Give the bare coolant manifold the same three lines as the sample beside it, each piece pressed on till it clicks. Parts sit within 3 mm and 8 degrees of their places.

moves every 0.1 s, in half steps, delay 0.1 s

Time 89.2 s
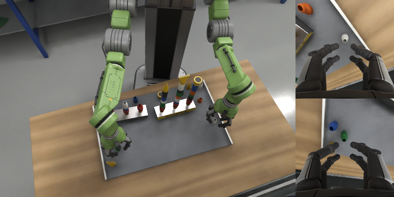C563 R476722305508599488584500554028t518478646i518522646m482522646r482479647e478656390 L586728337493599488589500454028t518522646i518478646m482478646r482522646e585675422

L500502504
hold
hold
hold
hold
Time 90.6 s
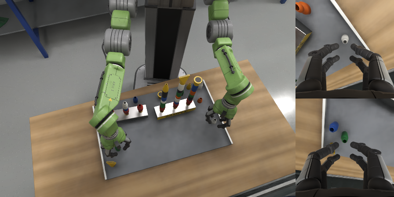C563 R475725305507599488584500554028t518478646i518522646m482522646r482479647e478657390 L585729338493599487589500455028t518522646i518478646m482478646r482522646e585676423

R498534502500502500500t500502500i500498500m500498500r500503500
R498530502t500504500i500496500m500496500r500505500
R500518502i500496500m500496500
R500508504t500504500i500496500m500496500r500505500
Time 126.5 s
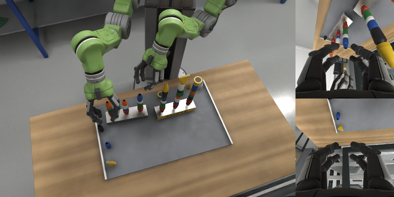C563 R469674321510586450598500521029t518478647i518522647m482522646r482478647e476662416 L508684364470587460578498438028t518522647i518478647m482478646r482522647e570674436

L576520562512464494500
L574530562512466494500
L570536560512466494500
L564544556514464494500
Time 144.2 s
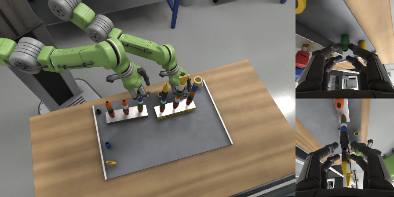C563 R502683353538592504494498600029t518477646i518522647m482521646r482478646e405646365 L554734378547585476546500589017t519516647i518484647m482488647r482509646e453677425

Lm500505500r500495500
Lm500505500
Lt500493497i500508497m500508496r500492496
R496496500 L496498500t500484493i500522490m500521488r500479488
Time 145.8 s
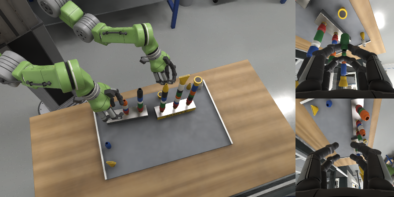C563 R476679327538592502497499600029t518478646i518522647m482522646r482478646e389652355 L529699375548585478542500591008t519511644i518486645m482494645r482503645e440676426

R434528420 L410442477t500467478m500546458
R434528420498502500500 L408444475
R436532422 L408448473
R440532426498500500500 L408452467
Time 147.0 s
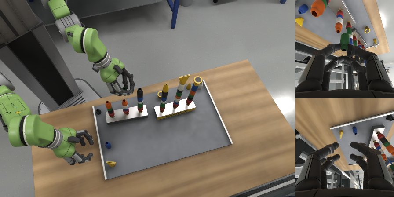C563 R451692296539592502495500600029t518478646i518522647m482522646r482478646e373661344 L487686352547585477545500589009t519511645i518486646m482494645r482503645e422673423

L498510500t500486494i500527486m500524486r500476486
L498502500
Li500526486
hold
hold
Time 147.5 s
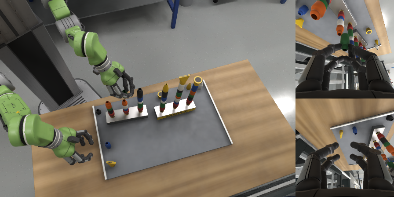C563 R451692296539592502496500600029t518478646i518522647m482522646r482478646e373661344 L487688352547585476545500589010t518512646i518487646m482494645r482504645e421674423

hold
hold
R498498504 L498498504
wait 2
L500500502
hold
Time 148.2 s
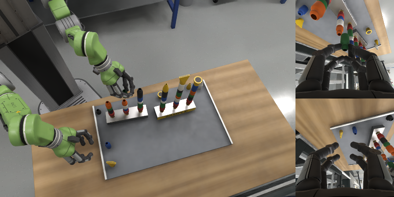C563 R450692296539592502496500600029t518478646i518522647m482522646r482478646e373661344 L486687352547585476545500589010t518512646i518487646m482494645r482504645e421674423

L498500500
L496502490
L492506482
L492508482
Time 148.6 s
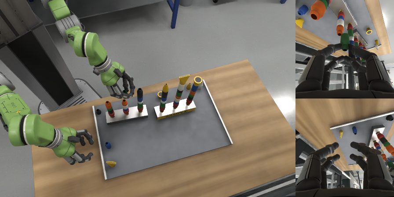C563 R451692296539592502496500600029t518478646i518522647m482522646r482478646e373661344 L486688351547585476545500589010t518512646i518487646m482494645r482504645e422674423

L494510486
L496510492
L498510500
L500514502
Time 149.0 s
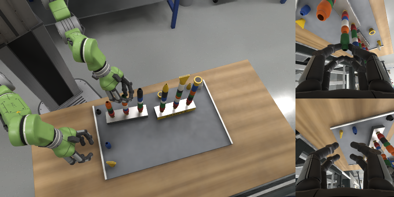C563 R450692296539592502496500600029t518478646i518522647m482522646r482478646e373661344 L485691348547585476545500589010t518512646i518487646m482494645r482504645e421674421

L500518502
L500518504
L498518504t500483492i499529484m500527484r500473483
L500522504t500479489i499534480m500532479r500468478
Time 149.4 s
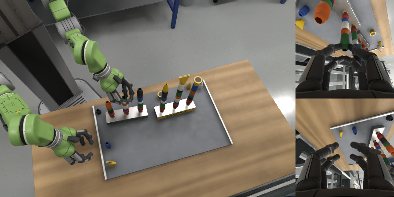C563 R450692296539592502496500600029t518478646i518522647m482522646r482478646e373661344 L486693348547585476545500589010t518512645i518487645m482494645r482504645e421675422

L500526502t501475486i499538475m500536474r500464473
L502526502t501471482i500541471m500540468r500460467
Lt501468479i500545466m500543463r500457462
Lt501466476i500548461m500546457r500454456
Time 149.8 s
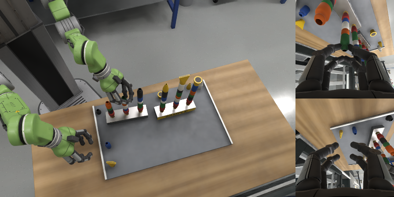C563 R450692296539592502496500600029t518478646i518522647m482522646r482478646e373661344 L485693348547585475545501589009t518511645i518486645m482494645r482503645e421676422

hold
L500520504t500473484i500540473m500538471r500462470
L500510504t500491496i500516494m500515493r500485492
L498500504t500501500i500501500m500500501r500501500
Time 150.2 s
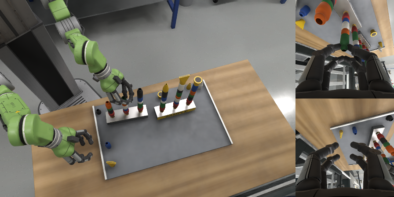C563 R450692296539592502496500600029t518478646i518522647m482522646r482478646e373661344 L485693348547585475545501589009t518511644i518486645m482494645r482503645e421675422

L498498502t500502500i500499500m500499500r500501500
Lt500501500i500498500m500499500r500501500
R498498502 Lt500501500i500498500m500498499r500501499
Lt500506500i500494500m500494499r500506499
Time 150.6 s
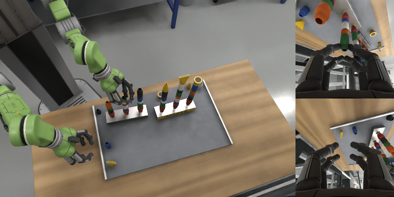C563 R451692296539592502496500600029t518478646i518522647m482522646r482478646e373661344 L486693348547585476545500589014t518514645i518484646m482491646r482506646e421675422

Lt500511501i500491500m500488500r500514500
Li500491501r500514502
Lt500504501i500497501m500492501r500511501
Lt500499501i500502501m500496501r500505501
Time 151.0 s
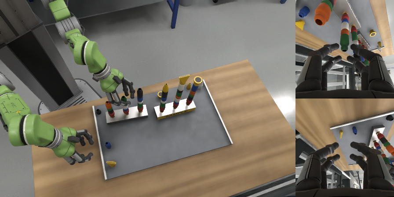C563 R451692296539592502496500600029t518478646i518522647m482522646r482478646e373661344 L485693348547585476545500589032t518524646i518475646m482481646r482518646e421675422

L498492502
L498486502i500502500r500501500
L498482502
L498474502
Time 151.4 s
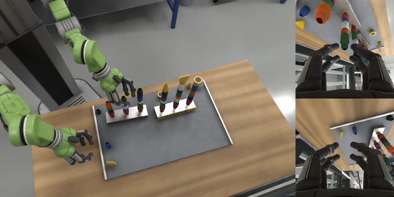C563 R451692296539592502496500600029t518478646i518522647m482522646r482478646e373661344 L485691348547585476545500589028t518522646i518478647m482479647r482521647e421674422

L500454502
L500432504502498502500
L496416512504492504500
L492406520504488506500
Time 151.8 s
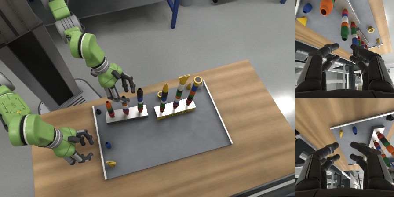C563 R451692296539592502496500600029t518478646i518522647m482522646r482478646e373661344 L485683348547585477545500590028t518522646i518478647m482479647r482522646e423670419

L486416528502486506500
L480432534502486506500
L472460536502488502500e490480504
Re502494500 L464486534500488498500e484510508
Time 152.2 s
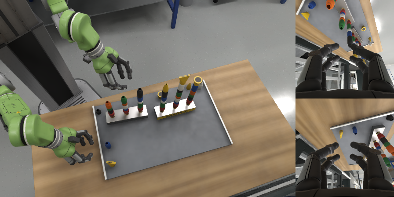C563 R451692296539592502496500600029t518478646i518522647m482522646r482478646e373661344 L482664354546587483535500594028t518522646i518478647m482479647r482522646e423658417

L454516528498488496500
L444542522498486494500
L440568514500484492500
L440582506500484490500
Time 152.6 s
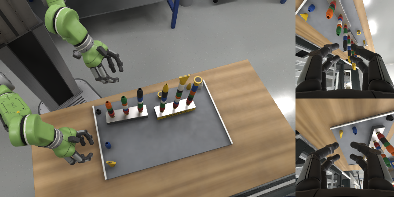C563 R451692296539592502496500600029t518478646i518522647m482522646r482478646e373660344 L472669360551585486526500597028t518522646i518478647m482479647r482522646e416667424

L444590498498484490500
L450592494498484492500
L454594490500484494500
L458596488500484494500
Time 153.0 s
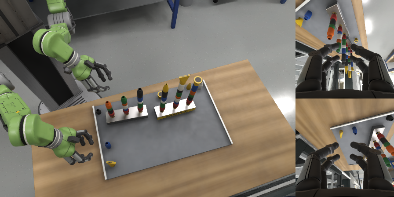C563 R450692296539592502496500600029t518478646i518522647m482522646r482478646e373660344 L461688359558581492514500599028t518522646i518478647m482479647r482522646e410676430

Re502498498 L460596486498484492500e490532506
Re502496498 L462596486498486494500e492530500
L466594486500488496500
L472588486500488496500
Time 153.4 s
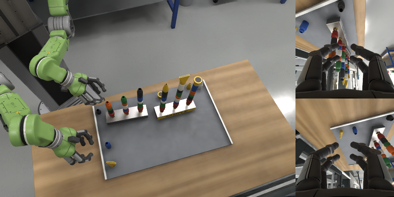C563 R451692296539592502496500600029t518478646i518522647m482522646r482478646e373660344 L453709356562578499502500600028t518522646i518478647m482479647r482522646e408682431

L478578490498490496500
L484562494498494498500
L492542498
L496526500
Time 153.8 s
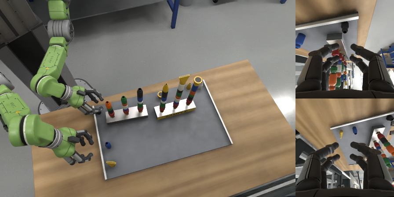C563 R450692296539592502496500600029t518478646i518522647m482522646r482478646e373660344 L449724354565576503495499600028t518522646i518478647m482479647r482522646e408684429

L498512502
hold
hold
hold
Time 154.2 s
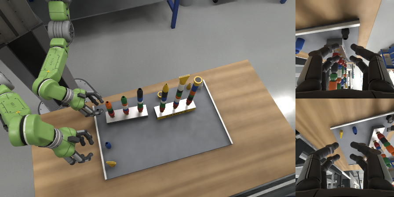C563 R450692296539592502496500600029t518478646i518522647m482522646r482478646e373660344 L449728354564577503496500600028t518522646i518478647m482479647r482522646e407685429

hold
L500510502e500490498
L500522504500498500500e500492500
L498532504e500502500
L498536502t500498500i500503500m500503500r500498500
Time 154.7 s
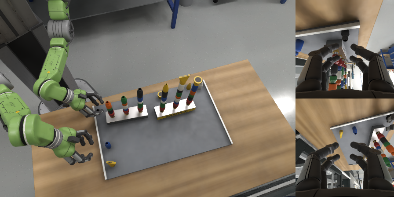C563 R451692296539592502496500600029t518478646i518522647m482522646r482478646e372660344 L449731354564577504495500600028t518522646i518478647m482479647r482522646e408684429

L500528500t500495500i500505500m500505500r500495500
L500520502i500505500m500505500
Lt500495500i500505500m500505500r500495500
Lt500496500i500505500m500505500r500495500
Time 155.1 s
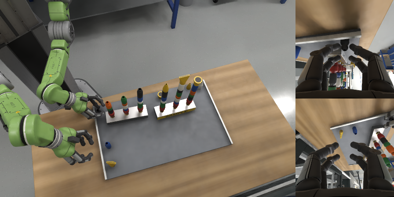C563 R451692296539592502496500600029t518478646i518522647m482522646r482478646e372660344 L449737354564577504495499600019t518517646i518482647m482483647r482518646e408685429

Lt500496500i500505500m500505500r500495500
Lt501500500i500501500m500505500r500495500
Lm500506500r500495500
Lt500501500i500500499m500506500r500495500
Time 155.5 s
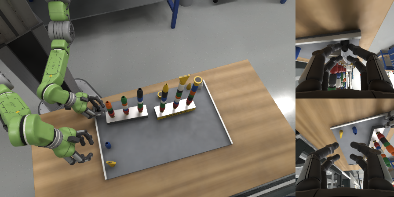C563 R450692296539592502496500600029t518478646i518522647m482522646r482478646e372660344 L449736354564577504495500600016t518516647i518484647m482489647r482512646e408685429

Lm500506500r500495500
Lm500505500r500495500
Lt500498499i500502499m500502499r500499499
Lt500486494i500519492m500518490r500483491
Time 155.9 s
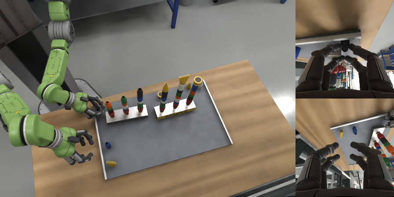C563 R451692296539592502496500600029t518478646i518522647m482522646r482478646e372660344 L449737354564577504495500600017t518516647i518484647m482494647r482508647e408685429

Lt500479490i500529485m500527482r500473483
L498492500i500527487m500526484r500475485
L498480500t500483492
L500458502500502500500
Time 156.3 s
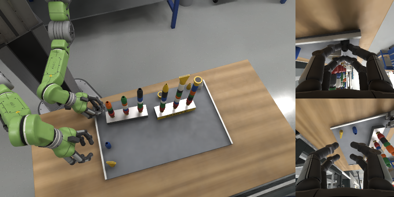C563 R451692296539592502496500600029t518478646i518522647m482522646r482478646e372660344 L449736354564577504495500600010t518513645i518486646m482496645r482506645e408685429

L502436504500504500500
L506416504500506502500t500481491i500529485m500527483r500473484
L512402504500510502500t500477488i500534480m500532478r500468479
L520396504500514502500t500473485i500538476m500536473r500464474
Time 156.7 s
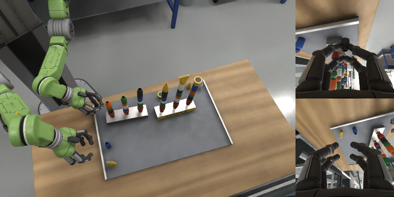C563 R450692296539592502496500600029t518478646i518522647m482522646r482478646e372660344 L450721354563577501499500600010t518513645i518487646m482496645r482506645e408681431

R500498502 L528396504500516502500t500470482i500542470m500540467r500460469
R504496504500502500500 L540400502500516500500t501467479i500546465m500543462r500457463
R510496506500504500500 L552406498500516498500t501468479r500458464
R520510512500506502500 L564416494500516498500t501472483i500542470m500539468r500461470
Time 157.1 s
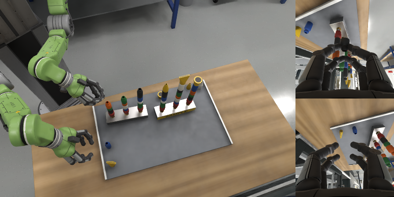C563 R451692296539592502496500600029t518478646i518522647m482522646r482478646e373659344 L457699354562578492511501599009t518512645i518486646m482496645r482505645e410677430

R530528520500510504500 L572426488500514496500t500478489i500536478m500533477r500468478
R538552532500512508500 L580440480500514496500t500485493i500528485m500526484r500476485
R542568542500514512500 L580454474500512496500t499483492i500530484m500527483r500474484
R538578548500514512500 L566470470500512496500t500479489i500534479m500532478r500469479
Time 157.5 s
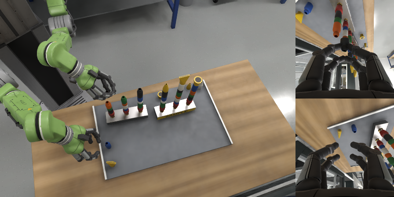C563 R458700301534594499504499600029t518478646i518522647m482522646r482478646e378662347 L473684350562577486522500597010t519512645i518486646m482496645r482506645e415673422

R534578548498512510500 L548482470498510498500t500475486i500539474m500536473r500464474
R524570540500508506500 L526494480498508500500t500471483i500543469m500540467r500460469
R514558528500506502500 L508504490t500468480i500546464m500543462r500457464
R504542518 L498504496t500469480r500458464
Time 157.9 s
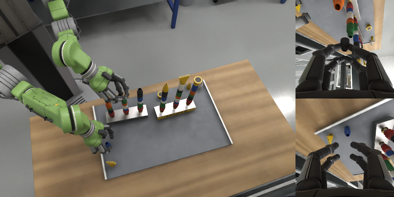C563 R465716309527596497512500599029t518478646i518522647m482522646r482478646e382666351 L483681345561577482529500596009t518512645i518487646m482496645r482505645e419672418

R500526508 L496500498500502498500t500475486i500540473m500537472r500464473
R498510502 Lt500481490i500533480m500530479r500471481
Lt500486493i500527485m500524485r500477486
hold
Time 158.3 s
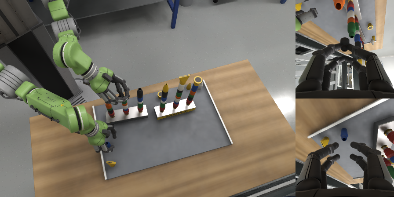C563 R466722311527596497513500599029t518478646i518522647m482522646r482478646e382668351 L483682344562576481530500596009t518512645i518486646m482496645r482505645e419672418

Lt500485493i500527486m500525485r500476486
hold
hold
L502502514498500502500
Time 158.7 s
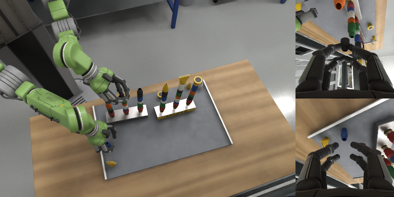C563 R466721311527596497513500599029t518478646i518522647m482522646r482478646e382668351 L483682344562576481530500596010t518513645i518487646m482496645r482506645e419672418

L506508526
R498500502 L508510526498500502500
L506510520
L502510510
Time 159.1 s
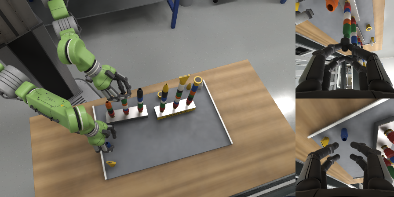C563 R466722311527596497513500599029t518478646i518522647m482522646r482478646e382668351 L484684348560577480530502595010t518513645i518487646m482496645r482506645e418674422

L500512504
R498498500 L498514500
L498516500
L500516502
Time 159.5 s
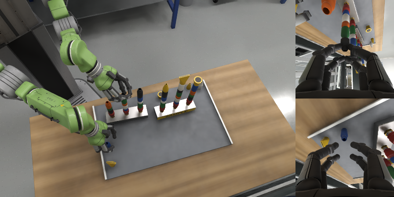C563 R466722311527596497513500599029t518478646i518522647m482522646r482478646e382668351 L485687349560577480530501596010t518513645i518487646m482496645r482506645e418675423

L500516502
L500520502t500480490i500532481m500530480r500471481
L500524502t501476488i500536477m500534475r500466477
L502524502t501473485i500541472m500538470r500462471
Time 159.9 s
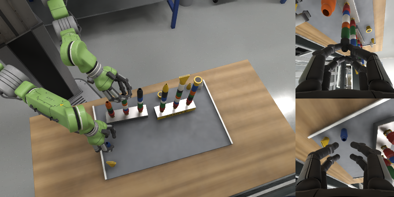C563 R465721311528596497513500599029t518478646i518522647m482522646r482478646e382668351 L484687349561577479529502596010t517513645i518487646m482496645r482506645e418675423

Lt501469481i500544468m500542464r500459466
Lt501466478i500547463m500545459r500456461
Lt501465476i500549460m500546456r500454458
R500500500 L500520502502500500500t501473484i500541473m500538470r500462471
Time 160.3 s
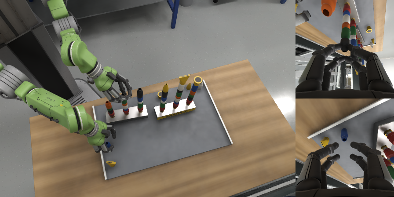C563 R465722311527596497513500599029t518478646i518522647m482522646r482478646e382668351 L485688349561577479530503596009t518512644i518487645m482496645r482505645e418676423

R502512500e500498500 L500510502t500490496i500516494m500515493r500485493e500510498
R504524500 L498498504t500501500i500500501m500499500r500501500
R502532500 L498496502t500502500i500499500m500499500r500501500
R500536500t500502500i500497500m500498500r500502500 L498498502t500502500i500498500m500499500r500501500
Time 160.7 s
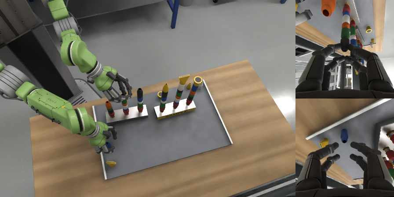C563 R466726311527596497513500599029t518478646i518522647m482522646r482478646e382668351 L485687349560577480530502596013t518514645i518485646m482494646r482507646e418676423

R498528502t500504500i500495500m500496500r500504500 Li500498499m500499499r500501499
R496518502 Lt500505501i500494500m500494500r500507500
R496508502t500504500i500495500m500496500r500504500 Lt501510501i500491500m500486500r500512500
Rt500504500i500495500m500496500r500504500 Li500493501m500486501r500512501
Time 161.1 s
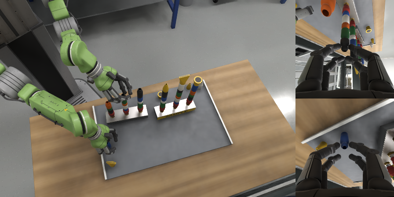C563 R466731311527596497513500599021t518481646i518518647m482518646r482482646e382670351 L484687349561577480530502596020t518518645i518481646m482491646r482511645e418676423

Rt500504500i500495500m500496500r500504500 Lt501504501i500498501
Rt500504500i500499500m500496500r500504500 Lt500498501r500504501
Rt500499500m500496500r500504500 Lr500502501
Ri500500499m500496500r500504500 Lt500498500
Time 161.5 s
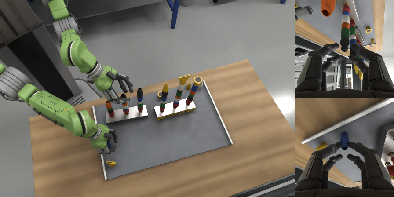C563 R466731311527596497513500599016t518484647i518517647m482513646r482487646e382670351 L484687349561577480529502596028t518522647i518477647m482479647r482521646e418676423

Rm500496501r500504501 Lr500501500
Rm500496500r500504500
Rm500495500r500505500
Rm500494500r500506500
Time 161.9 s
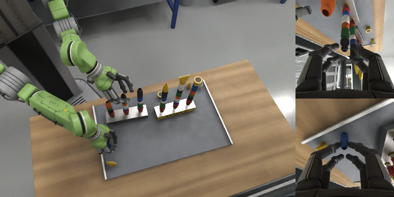C563 R466731311527596497513500599018t518483647i518516646m482509647r482491647e382670351 L484687349561577480529502596028t519521647i518478647m482479647r482522647e418676423

Rt500501500i500499500m500499500r500501500
Rt500506498i500492497m500493496r500507496
Rt500507498i500490497m500492496r500508496
hold
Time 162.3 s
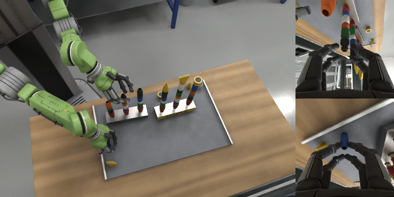C563 R466731311527596497513500599013t518485646i518514646m482506646r482494646e382670351 L484687349561577480529502596028t519521647i518478647m482479647r482522647e418676423

Ri500493498
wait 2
R498490502 L498484500
R498480502 L500466502
R502462508t500506498i500492497m500492496r500508496 L504448504
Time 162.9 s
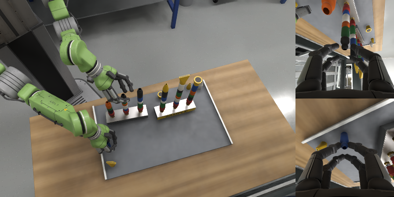C563 R466729311528596497513500599013t518485646i518514646m482506646r482494646e382669351 L485684349561577480530502596028t519521647i518478647m482479647r482522647e418675422

R504446516500502502500i500490497m500490496r500510496 L512436508500502502500
R510428530500504502500t500507497i500489496m500489495r500511495 L530436518502504504500
R514418544500504504500t500508497i500488495m500488494r500512494 L550446530502506506500
R514414552500504506500t500510497i500487495m500487494r500513494 L570460542502508506500
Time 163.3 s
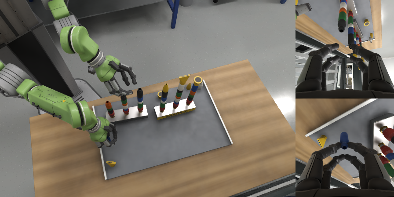C563 R468717315527596496515500599012t518486646i518513646m482506646r482494646e383667353 L489673351559578479532502595028t519521647i518478647m482479647r482522647e421670419

R512412554500502506500t500510496i500485494m500485493r500515493 L584476551502508506500
R506412556502500506500t500511495i500484493m500484492r500516492 L590492555502506504500
R498412556502498504500t500512495i500482492m500483491r500517491 L590504555502506504500
R492416556500496502500t500513495i500481492m500482491r500519491 L588514553
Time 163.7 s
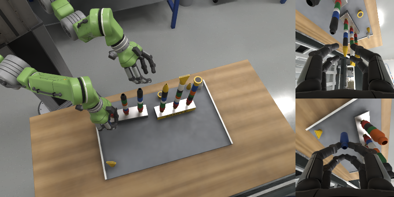C563 R470699327523597496516500599011t518486646i518513646m482505646r482495646e386659357 L508669362554581477537502593028t519521647i518478647m482479647r482522647e431666419

R490424556500496500500i500480491m500480490r500520490 L586522551
R490438550500496496500t501514494i500478490m500479489r500521489e494474520 L584532549
R490456542500496494500t501515493i500477489m500478488r500522488 L584538545502498498500
R492474528t500516493i500476489m500477487r500523487 L584544543502494498500
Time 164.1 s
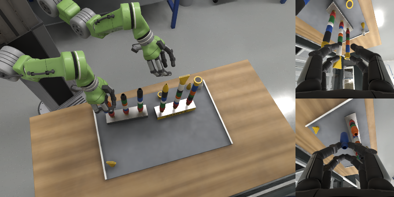C563 R469683339526596496513501599011t519487646i518513646m482505646r482495646e384653363 L530676374552582478538501593028t519521647i518478647m482479647r482522647e442666423

R494486516502500498500t500517492i500475487m500476486r500524486 L582548539500492496500
R498494508i500474487m500475485r500525485 L580554536500492496500
Rt500518491i500472485m500474484r500526484 L578558534500492494500
Ri500473485 L576562532498490494500
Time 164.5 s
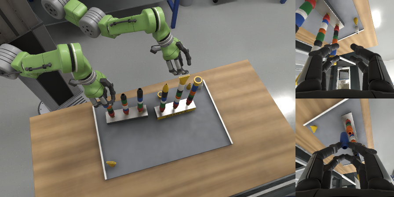C563 R469682341527596497513500599010t518487646i518513646m482505646r482495646e384653363 L549688382554582481532501595028t519521647i518478647m482479647r482522647e450667425

Ri500473486 L574566528498488494500
L572568524500486492500
L568572520500484492500
R496498500 L564576514500484492500
